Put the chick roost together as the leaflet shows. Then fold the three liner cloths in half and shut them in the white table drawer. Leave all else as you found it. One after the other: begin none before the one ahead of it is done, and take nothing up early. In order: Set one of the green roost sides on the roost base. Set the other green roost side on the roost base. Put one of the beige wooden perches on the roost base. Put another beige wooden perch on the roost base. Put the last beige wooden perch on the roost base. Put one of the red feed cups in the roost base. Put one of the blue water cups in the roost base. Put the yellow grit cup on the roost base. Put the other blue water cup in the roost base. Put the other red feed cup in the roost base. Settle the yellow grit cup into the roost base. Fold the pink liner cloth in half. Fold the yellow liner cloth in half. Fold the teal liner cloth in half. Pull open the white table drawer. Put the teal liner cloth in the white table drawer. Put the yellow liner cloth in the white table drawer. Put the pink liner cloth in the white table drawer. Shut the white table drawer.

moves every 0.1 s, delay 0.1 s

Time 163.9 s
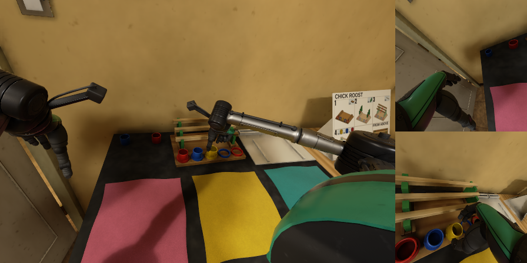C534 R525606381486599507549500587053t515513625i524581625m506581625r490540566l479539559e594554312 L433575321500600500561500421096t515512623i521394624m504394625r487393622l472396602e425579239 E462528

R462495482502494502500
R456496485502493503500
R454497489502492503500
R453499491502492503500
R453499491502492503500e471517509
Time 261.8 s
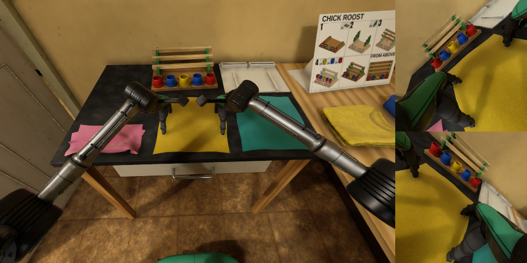C550 R524618361498600501491499600093t515490623i521594625m504603624r487598622l472596607e590577278 L474618360503600502495502400089t514505624i521404627m504397625r487402622l472405607e424587266 E497542

Rt500504501i500488500r500489500l500490502 Lt501501500i500508499m500499500r500512500l500510501
R500504500t500514502i500496500m500494501r500495500l500499500 Li500511500r500512500
Rt501526501i500492500m501488501r500497500l500502499 L500504501t500492501i500501500m500503501r500499500l500497500
Rt502536498i500489499m501485500 Lt501479500i500503500m500506500l500492500
Rt502534498 L500505500t502468498i500508500m500509500r500495500
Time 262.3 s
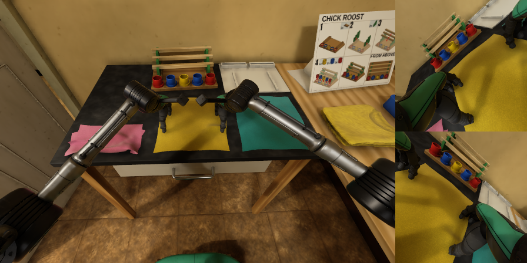C550 R524617361498600501491499600071t514503625i521580626m504598625r487588622l472589609e590577278 L474617360503600501495501400077t515500624i521414626m504401625r487414622l472413609e424587267 E497542

R501505502t502531495i500490498m500488499r500495500l500495500 Lt502465496i499512499m500511500
R501505503t502527493i499487498m500485499r500490500l500489500 L499505502t502467495i500512499m500511500r500504500l500504500
Rt501512496m500486499r500485500l500485500 Lt502472493i500514498m500515499r500510500l500509500
Rt500498501i500495500r500486500l500487500 Lt501490497m500514499r500515500l500512500
R501503498499500500500t499492503m499491500r500489500l500491500 Lt500502501i500505499m500512500r500513500l500511499
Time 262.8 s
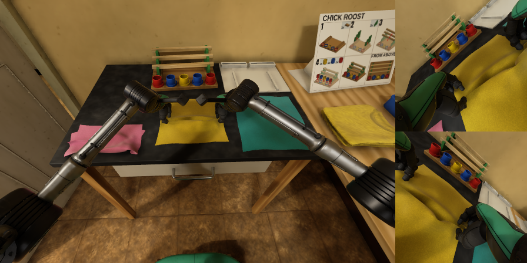C550 R524617361498600501491498600019t516538620i520563623m505581624r487575622l472576609e590577277 L474617360503600501495502400021t517459619i521432624m504414624r487418622l473418610e424587266 E497542

Rt499491503i501501501l500494500 Lt499509503r500510500l500508499
Rt499493502i500502501r500496500 Lt499510504i500498501
Rt500494501m500494500l500498500 Lt499508503i500497501r500503500l500503500
Rl500498500 Lt499507502i500497501m499505500
Rt500495501i500501501m500495500r500499500 Lt499507502r500501500l500501500
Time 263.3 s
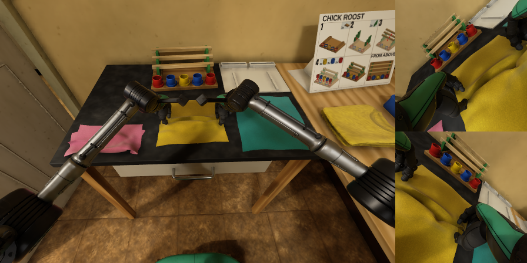C550 R524617361497600502491498600028t515528623i521564624m504578625r487566622l472568609e590577278 L474617360503600502495502400025t516466622i521433624m505420625r487430622l473429609e424587266 E497542

Lr500501500l500501500
hold
Rt500497501i500501500 Lt500507501i500499500
Rt500501500i500499500m500494500 Lt500503501i500501500m500504500
Rt501511498i500494498m500492499 Lt501494498i500506499m500507499
Rt502521494i500489497m500489498r500499500 Lt502483495i500512498m500510499
Rt502525491i500487495m500487497l500499500 Lt502480492i500512496m500512498r500501500
R501504498t502518493i500489497m500488498r500497500l500497500 Lt501484493i500510497m500511498r500502500l500502500
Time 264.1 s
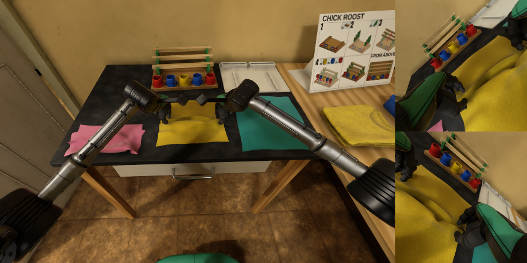C550 R524617361497600502491498600016t516536622i521559624m504574625r487565622l472567609e590577278 L474617360503600502495502400017t516461621i521437624m504423625r487431622l473430609e424587266 E497542

Rt501513495i499488497m500492499r500497500l500496500 L499505498t501490496i499508498m500510499r500504500l500504500
Rt501512495i499487496m500494499r500496500l500496500 Li499509498m500505500l500504500
R500505499t502513495i499485495m500495499r500496500l500496500 Lt501494498i499509498m500504500r500504500l500504500
Rt502514494i499484494m500495499r500496500l500496500 L499505499t501492497i500510497m500504499r500504500l500504500
L499505499i500511497m500504500r500504500l500504500
